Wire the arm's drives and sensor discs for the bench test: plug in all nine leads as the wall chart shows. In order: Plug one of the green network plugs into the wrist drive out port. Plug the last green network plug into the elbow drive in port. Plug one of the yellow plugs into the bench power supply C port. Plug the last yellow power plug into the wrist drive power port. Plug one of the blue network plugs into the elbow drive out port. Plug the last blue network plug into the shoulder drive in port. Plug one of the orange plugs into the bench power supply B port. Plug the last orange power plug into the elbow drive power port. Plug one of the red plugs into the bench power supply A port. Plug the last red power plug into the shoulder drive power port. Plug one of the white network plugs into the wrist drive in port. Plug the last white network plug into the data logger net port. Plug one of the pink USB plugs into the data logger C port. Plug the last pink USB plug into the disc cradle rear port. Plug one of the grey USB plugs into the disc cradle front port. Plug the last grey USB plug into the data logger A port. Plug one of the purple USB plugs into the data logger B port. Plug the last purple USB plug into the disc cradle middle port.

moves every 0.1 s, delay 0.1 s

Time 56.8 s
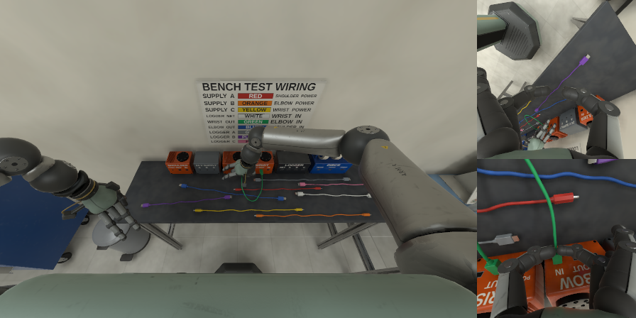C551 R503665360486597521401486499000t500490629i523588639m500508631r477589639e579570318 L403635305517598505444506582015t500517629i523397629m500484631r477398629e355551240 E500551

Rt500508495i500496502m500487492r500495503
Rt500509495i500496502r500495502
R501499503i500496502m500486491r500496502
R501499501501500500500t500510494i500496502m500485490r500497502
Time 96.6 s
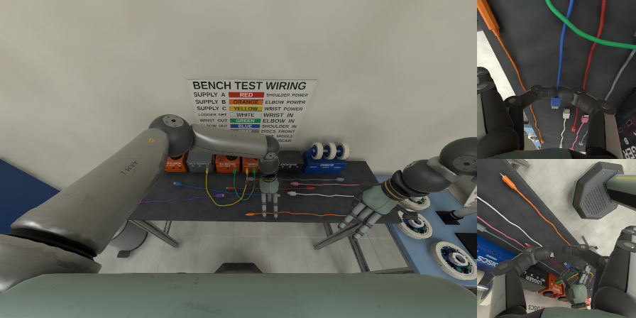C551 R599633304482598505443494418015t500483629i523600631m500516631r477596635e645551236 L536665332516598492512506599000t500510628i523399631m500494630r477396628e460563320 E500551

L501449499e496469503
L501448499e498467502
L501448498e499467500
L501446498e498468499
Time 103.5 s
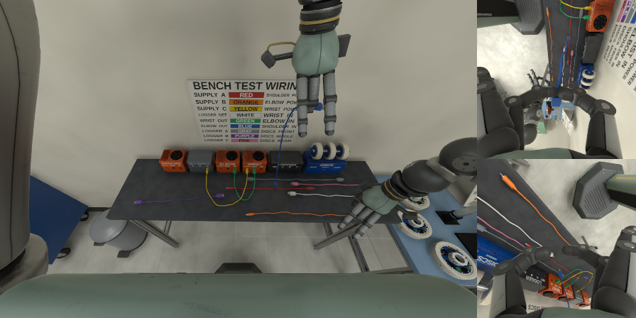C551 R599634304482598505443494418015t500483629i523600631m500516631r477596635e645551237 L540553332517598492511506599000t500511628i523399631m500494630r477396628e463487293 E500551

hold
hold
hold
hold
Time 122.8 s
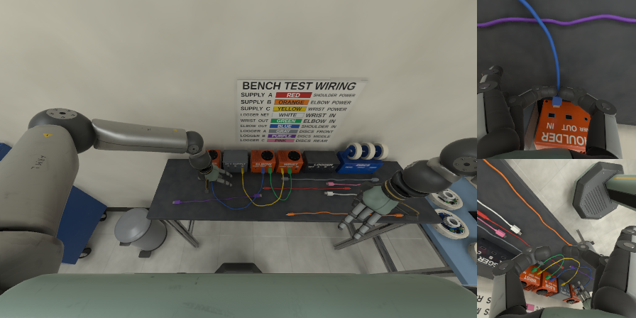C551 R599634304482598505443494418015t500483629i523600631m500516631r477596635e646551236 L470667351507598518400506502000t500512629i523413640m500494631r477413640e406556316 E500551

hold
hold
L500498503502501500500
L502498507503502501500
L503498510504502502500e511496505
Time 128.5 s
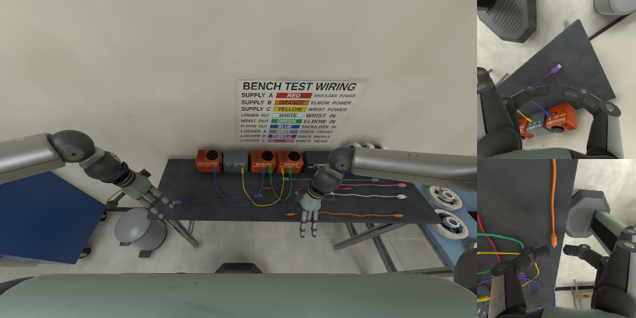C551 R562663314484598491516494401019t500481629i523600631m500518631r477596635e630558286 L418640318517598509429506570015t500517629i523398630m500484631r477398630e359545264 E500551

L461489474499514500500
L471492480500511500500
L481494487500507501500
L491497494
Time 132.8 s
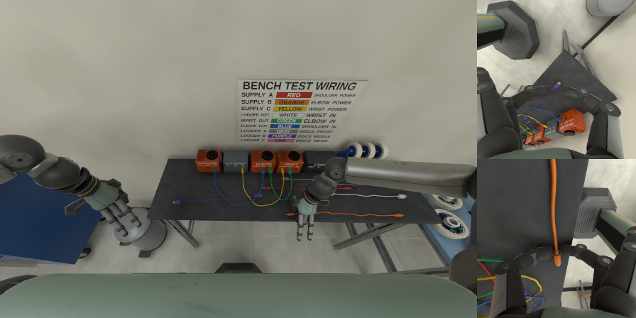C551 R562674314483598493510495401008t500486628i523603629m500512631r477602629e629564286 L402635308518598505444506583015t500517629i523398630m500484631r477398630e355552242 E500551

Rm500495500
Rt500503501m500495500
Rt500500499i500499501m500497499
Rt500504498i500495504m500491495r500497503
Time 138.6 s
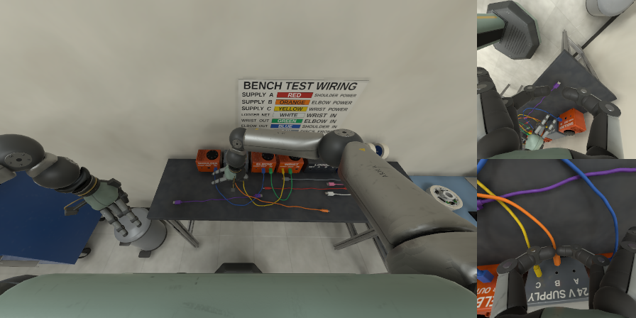C551 R495665352494598517400494501000t500489628i523603628m500506630r477603628e567573319 L403635307518598505444506583015t500517629i523398630m500484631r477398630e355552241 E500551

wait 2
R502498502500501502500
R503498505499501505500
R504499508499501508500
R505499511499501509500
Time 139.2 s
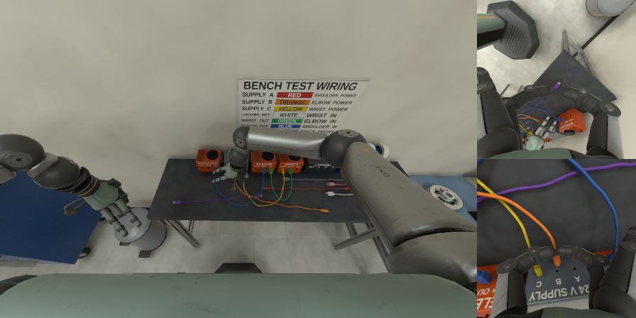C551 R495665354490598516401489502000t500489628i523603628m500506630r477603628e569574318 L403635307518598505444506583015t500517629i523398630m500484631r477398630e355552241 E500551

R504499511499500506500
R502499510
R500499508500500501500
R500498507
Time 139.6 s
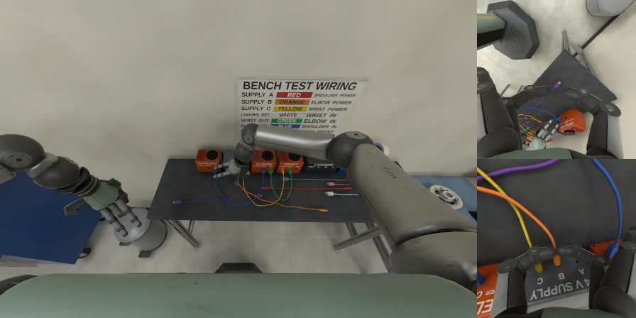C551 R496665359483597515402482502000t500489628i523603628m500506630r477603628e573574317 L403635307518598505444506583015t500517629i523398630m500484631r477398630e355552241 E500551

hold
R502498503
hold
hold
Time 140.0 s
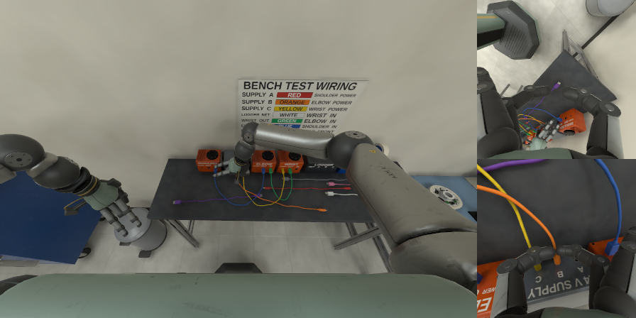C551 R496664360483597515402482502000t500489628i523603628m500506630r477603628e573574318 L403635308518598505444506583015t500517629i523398630m500484631r477398630e355552242 E500551

R501500505503500500500
R501501507
R502499509499499500500i500502498
R503498510495498500500t500506497
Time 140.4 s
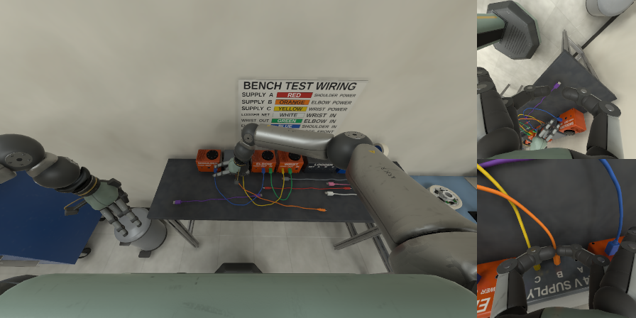C551 R495665361483597516402482502000t500489628i523603628m500506630r477603628e573575318 L403635308518598505444506583015t500517629i523398630m500484631r477398630e355552242 E500551

R502498510497502500500i500502498
R501499509501505501500i500502498
R501500506503503501500
R503499505503499500500r500499502
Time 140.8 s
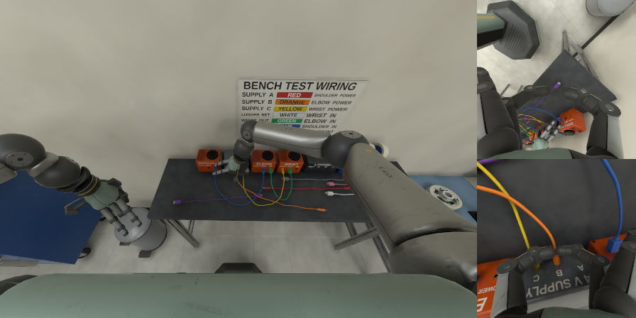C551 R495665362483598514402482505000t500489628i523605627m500506630r477603628e570574319 L403635308518598505444506583015t500517629i523398630m500484631r477398630e355551242 E500551

R503499505502498500500
R503499505r500501500
hold
hold
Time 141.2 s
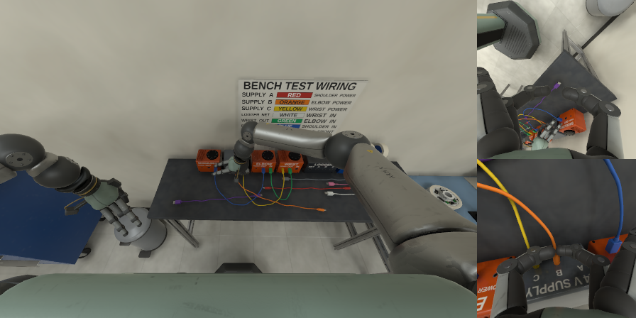C551 R495665362483597515402482503000t500489628i523606626m500506630r477604628e571574319 L403635308518598505444506583015t500517629i523398630m500484631r477398630e355551243 E500551

R503499503r500503497
R503499501t500504498r500503497
R503499499
R503498497
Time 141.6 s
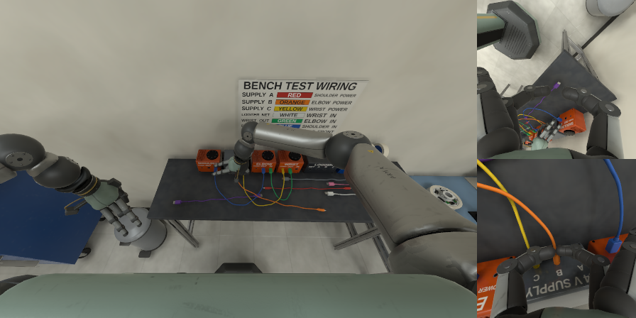C551 R495665362483597515402482503000t500489628i523606626m500506630r477604627e572574318 L403635308518598505444506583015t500517629i523398630m500484631r477398630e355551242 E500551

hold
R502499497r500502498
hold
hold
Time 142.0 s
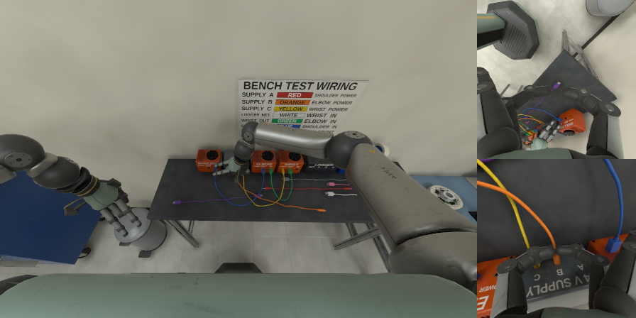C551 R496664361483597516402482503000t500489628i523606626m500506630r477605627e572574317 L403635307518598505444506583015t500517629i523398630m500484631r477398630e355552241 E500551

Rt500500501i500497503m500504500r500497503 L509500500500502500500t500502500m500499500
R502499497t500496501m500509500r500497503 L518502501500504500500m500498500
R502495497500500497500t500493501m500512500 L532504503500508500500
R502489497501500495500t500492500 L543506505500510500500m500499500
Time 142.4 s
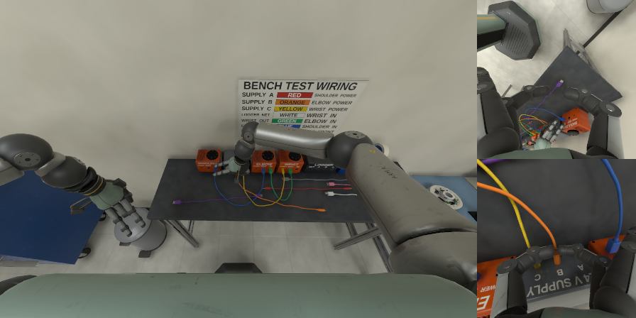C551 R496664361483597515402483503005t500488629i523603628m500511630r477604628e573574318 L408636308518598504447506585018t500518629i523398630m500483631r477398630e355550245 E500551

R505480492502498493500t500495500m500504500 L549507506500511500500e512484551
R512474484502494492500t500499500m500499500e499474506 L552507506500512500500e516483555
R520472473501490494500m500498500e515467505 L553506506501513500500e522485558
R528476465500488498500t500501500e532467500 L553507505500512500500
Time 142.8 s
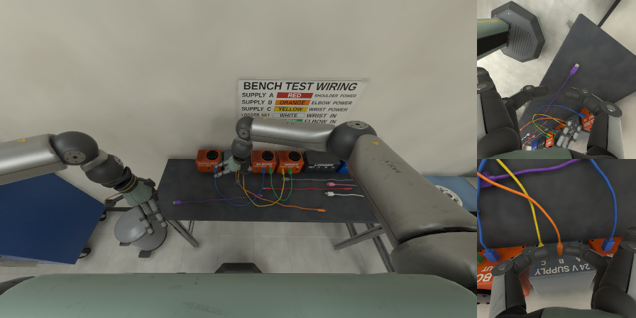C551 R499656356493598517400493496017t500482629i523603629m500516630r477603629e571568319 L429640311518598501463506593019t500519629i523398630m500482631r477398630e360544265 E500551

R536480464499487500500e542476494 L553507505500512499500
R541484468499487500500e545483489 L553507506501512499500
R545488473499488500500 L552507506501512500500
R547490477499488500500 L552507507500512500500
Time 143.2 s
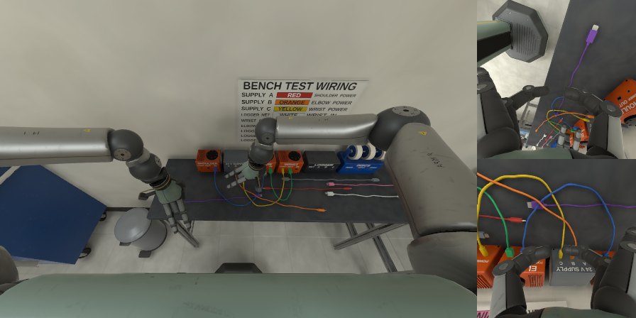C551 R515648342490598516403494477015t500483629i523603629m500515630r477603629e588557317 L451643313518598498481506598019t500519629i523398630m500482631r477398630e373541289 E500551

R549491477499488500500 L552507506500512499500
R549491478500489500500 L553507506500512499500
R547491478500489500500 L551507505500512500500e551504534
R548491478499489499500 L551507505501512500500e551504529
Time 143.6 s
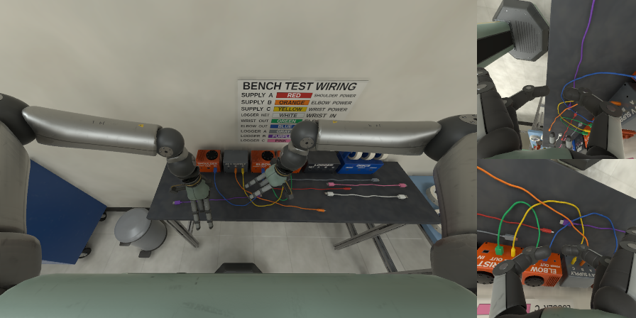C551 R535644333487598514408494461015t500483629i523603629m500515630r477603629e610554305 L473647316518598494499507600019t500519629i523398630m500482631r477398630e393543308 E500551

R548491478499488499500e542493461 L550507506501512499500e550505524
R548492478499488500500e540493455 L546506505500511499500
R547490479500489500500e535493453 L534503504500508500500
R546492478500489499500e531497452 L520504501500505500500
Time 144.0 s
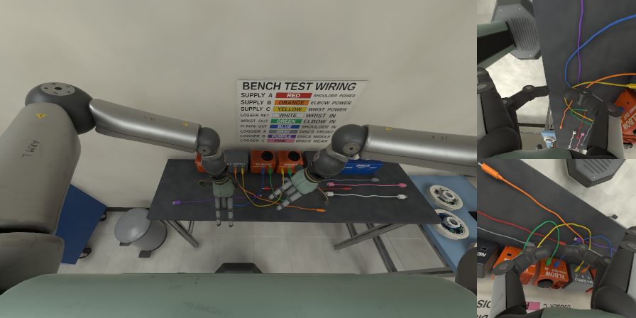C551 R556641324485598511417494445015t500483629i523603629m500515630r477603629e628550287 L494650319516598491516507598019t500519629i523398630m500482631r477398630e415544319 E500551

R546491478500489499500 L509501501501502499500
R546491477499489500500
R546490478499489500500 L498499499
R546491478500488499500
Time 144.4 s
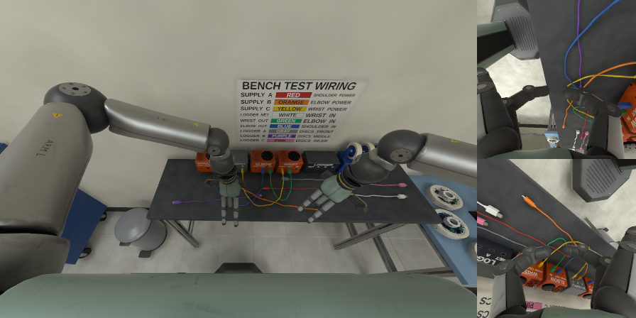C551 R577637315483598509427494432015t500483629i523603629m500515630r477603629e641550263 L498651319516598491519506598019t500519629i523398630m500482631r477398630e420545320 E500551

R545492479500489499500
R542492482499490499500
R531494486499492499500
R519496490500495500500
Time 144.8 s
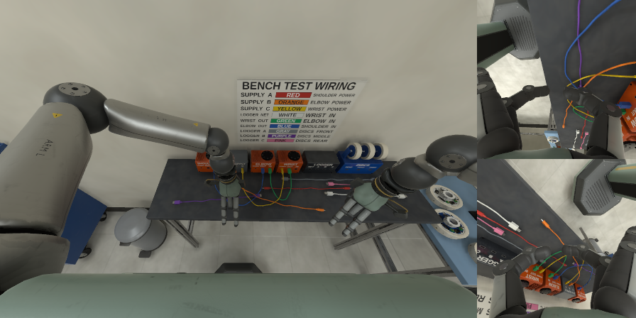C551 R596634307483598506439494421015t500483629i523603629m500515630r477603629e645550242 L498651320516598491519506598019t500519629i523398630m500482631r477398630e420545321 E500551

R508497495
R502498498
R499499499500500499500
hold
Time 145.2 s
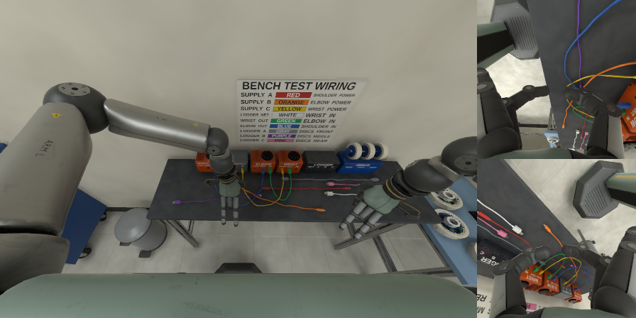C551 R600633305482598506441494419015t500483629i523603629m500515630r477603629e646551236 L498651320516598491519506598019t500519629i523398630m500482631r477398630e420545321 E500551

hold
R499499499
R498499499
R497499500 L498499499
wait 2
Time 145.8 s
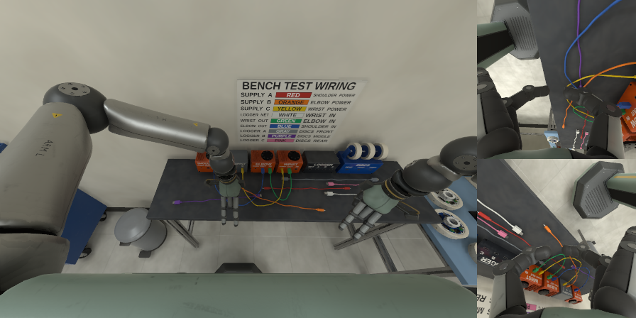C551 R599633305483598505441494419015t500483629i523603629m500515630r477603629e646551237 L497651320516598491519506598019t500519629i523398630m500482631r477398630e420545321 E500551

hold
B500497500
B500491500
B500483500
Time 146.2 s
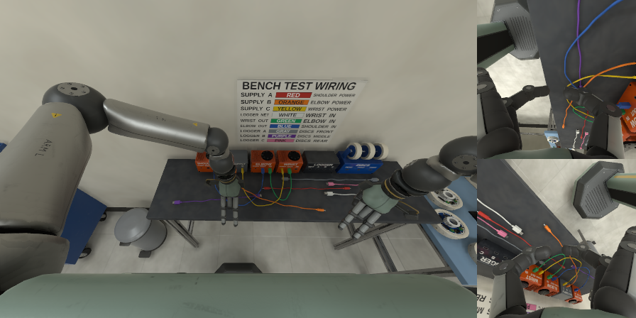C551 R599633305483598505441494419015t500483629i523603629m500515630r477603629e646551237 L497650320517598491519506598019t500519629i523398630m500482631r477398630e420545320 E500551

B500474500
B500464501
B500456501
B500451501
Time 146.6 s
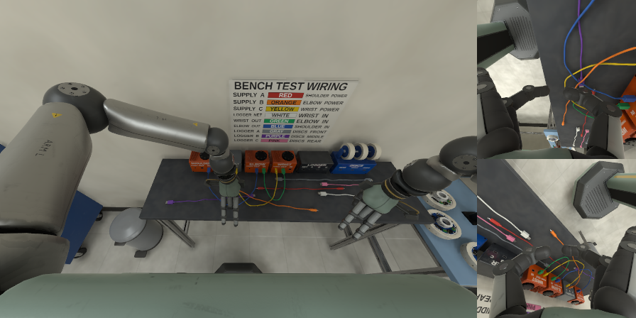C551 R600633305483598505441494419015t500483629i523603629m500515630r477603629e647551237 L498651320517598491519506598019t500519629i523398630m500482631r477398630e422545321 E500551

B500446501
B500442501
B500439501
B500438501
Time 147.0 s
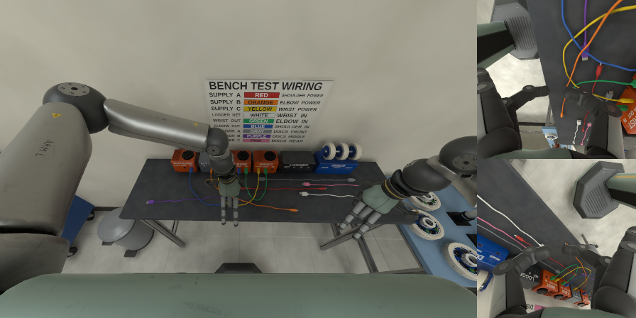C551 R599633305483598505441494419015t500483629i523603629m500515630r477603629e646551237 L498651320516598491519506598019t500519629i523398630m500482631r477398630e420545321 E500551

B500440501
B500440501
B500443501
B500448501
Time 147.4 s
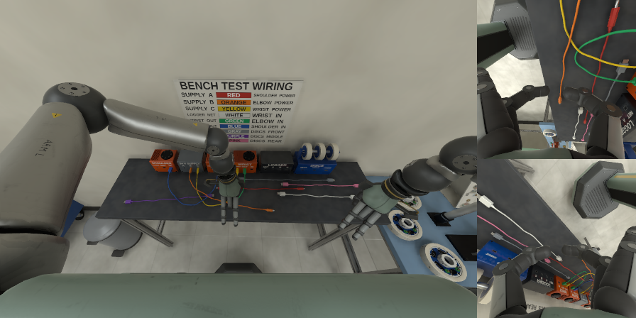C551 R599633305483598505441494419015t500483629i523603629m500515630r477603629e645551237 L497651320516598491519506598019t500519629i523398630m500482631r477398630e420545321 E500551

B500454500
B500460500
B500468501
B500477501
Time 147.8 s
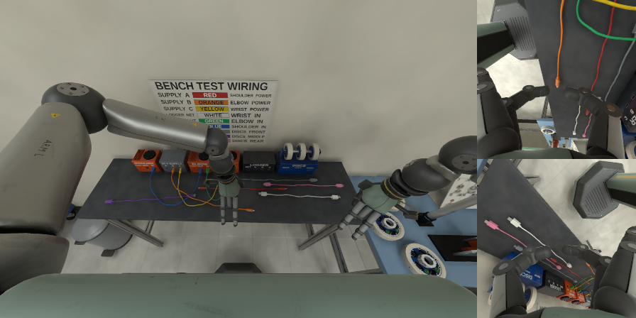C551 R598633305482598505441494419015t500483629i523603629m500515630r477603629e645551237 L497650320516598491519506598019t500519629i523398630m500482631r477398630e418545320 E500551

B500487500
hold
hold
hold
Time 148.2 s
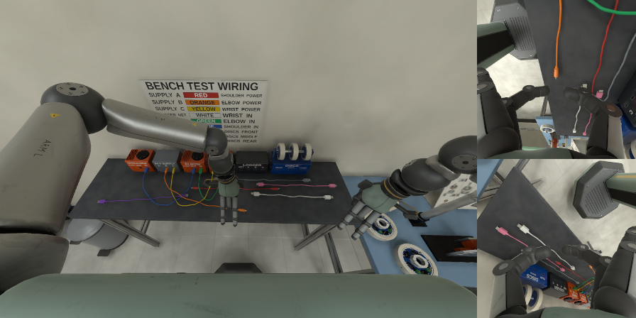C551 R598633305483598505441494419015t500483629i523603629m500515630r477603629e645551237 L496650320516598491519506598019t500519629i523398630m500482631r477398630e418545320 E500551

hold
hold
hold
hold
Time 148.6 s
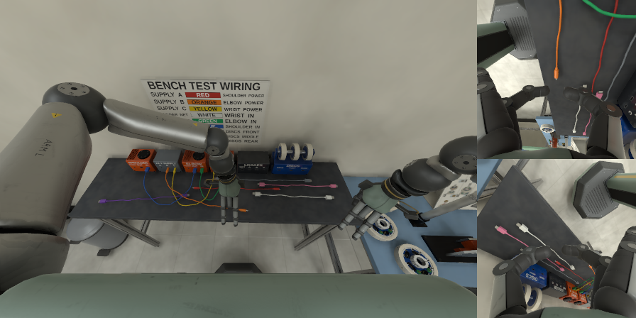C551 R599633305483598505441494419015t500483629i523603629m500515630r477603629e646551237 L498651320516598491519506598019t500519629i523398630m500482631r477398630e420545321 E500551

hold
L498500499
L500506498
L503514498
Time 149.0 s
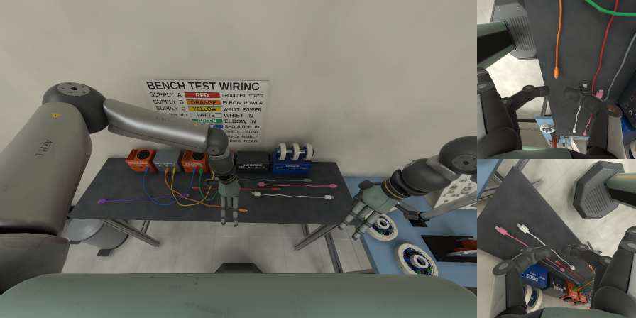C551 R599633305483598505441494419015t500483629i523603629m500515630r477603629e646551237 L497651320516598491519506598019t500519629i523398630m500482631r477398630e420545321 E500551

L505522497500501500500
L505526496
L504523497
L502516498501500500500
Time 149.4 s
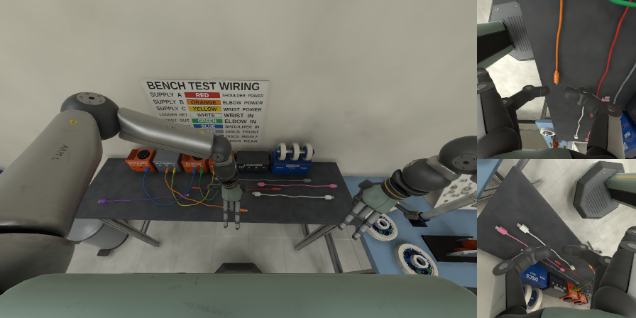C551 R599633305483598505441494419015t500483629i523603629m500515630r477603629e646551237 L499660319516598490520507598019t500519629i523398630m500482631r477398630e423552321 E500551

L501509497
L500503499
hold
hold
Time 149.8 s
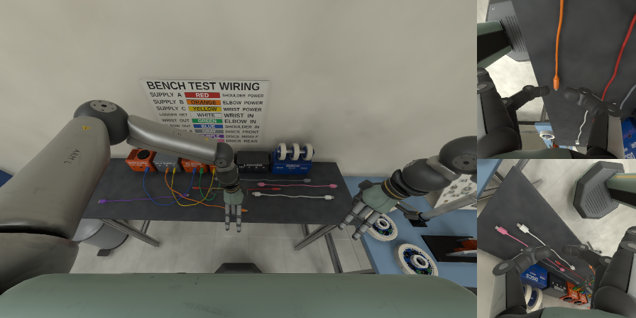C551 R599633305483598505441494419015t500483629i523603629m500515630r477603629e646551237 L500664318516598491520506598019t500519629i523398630m500482631r477398630e425555322 E500551

hold
L499507497500498500500t500499500m500501500
L499515496500496500500t500496498i500501501m500506497r500502502
L499520495500495500500t500499500i500499499m500502499r500499500
L499520497500496500500t500496498i500501501m500506497r500503502
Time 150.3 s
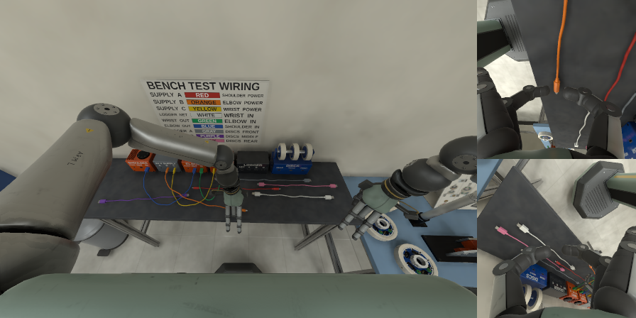C551 R599633305483598505441494419015t500483629i523603629m500515630r477603629e646551237 L500668318516598491517506598017t500518628i523398630m500484630r477398630e425558321 E500551

L498516498t500501501i500499499m500498502r500499499
L499511498r500498498
L499505499m500497502r500497498
Lt500501501i500498498r500496496
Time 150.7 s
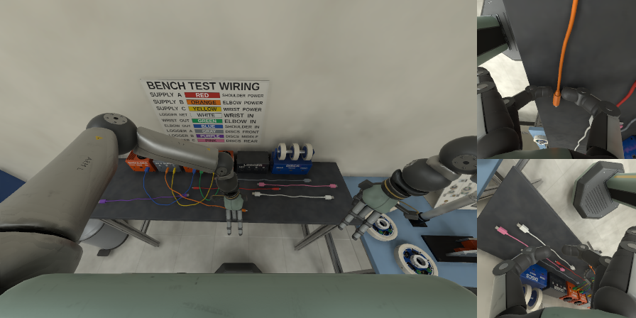C551 R599633305483598505441494419015t500483629i523603629m500515630r477603629e646551237 L500675317516598491513506599013t500517628i523399630m500485630r477400632e426563321 E500551

Lr500498498
hold
Lt500500502m500501501
L500501498t500496501m500505500
Li500498498
